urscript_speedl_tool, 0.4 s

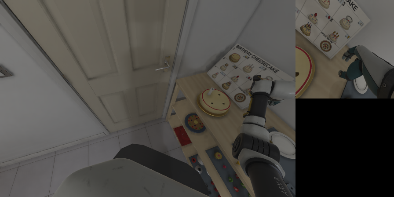R 647 537 360, 0 100 0, 88 0 47, 39, tips 15 20 124, 24 74 125, 7 74 125, -10 40 66, -21 39 60. Base. Camera 695, 0 80 59, 100 0 0

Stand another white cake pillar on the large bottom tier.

speedl(in_tool([-0.003, 0.005, 0.002, 0.00, 0.00, 0.00]), a=5)
rq_move(150)
set_thumb([0.000, 0.000, 0.000])
set_index([0.000, 0.000, 0.000])
set_middle([0.000, 0.000, 0.000])
set_ring([0.000, 0.000, 0.000])
set_little([0.000, 0.000, 0.000])
set_base([0.012, -0.148, -0.538])
